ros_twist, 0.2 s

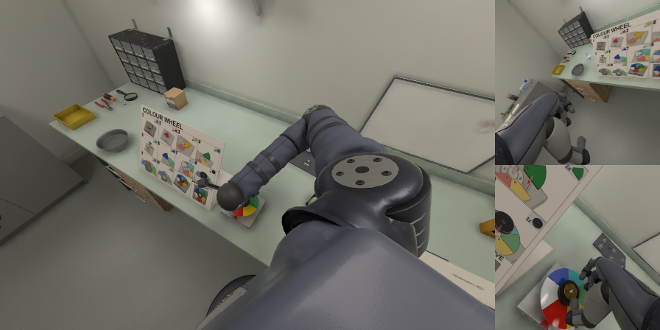R 345 -274 87, 0 0 -100, 36 -93 0, 23, tips 17 20 107, 16 74 108, 6 43 74, -10 41 66, -22 39 59. L 511 220 337, 0 0 -100, -92 39 0, 31, tips 16 -15 107, 16 -79 108, 6 -44 74, -10 -40 66, -21 -39 59. Head -45 52. Camera 103 -53 703, 44 -43 -79, -71 -71 0

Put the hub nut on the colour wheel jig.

right_twist: {linear: {x: -0.003, y: -0.046, z: 0.105}, angular: {x: 0.00, y: 0.00, z: 0.00}}
right_gripper: {position: 0.023}
right_thumb: {thumb_x: 0.000, thumb_y: 0.000, thumb_z: 0.000}
right_index: {index_x: 0.000, index_y: 0.000, index_z: 0.000}
right_middle: {middle_x: 0.000, middle_y: 0.000, middle_z: 0.000}
right_ring: {ring_x: 0.000, ring_y: 0.000, ring_z: 0.000}
right_little: {little_x: 0.000, little_y: 0.000, little_z: 0.000}
left_twist: {linear: {x: 0.000, y: 0.000, z: 0.000}, angular: {x: 0.00, y: 0.00, z: 0.00}}
left_gripper: {position: 0.032}
left_thumb: {thumb_x: 0.000, thumb_y: 0.000, thumb_z: 0.000}
left_index: {index_x: 0.000, index_y: 0.000, index_z: 0.000}
left_middle: {middle_x: 0.000, middle_y: 0.000, middle_z: 0.000}
left_ring: {ring_x: 0.000, ring_y: 0.000, ring_z: 0.000}
left_little: {little_x: 0.000, little_y: 0.000, little_z: 0.000}
head: {pan: 0.00, tilt: 0.00}
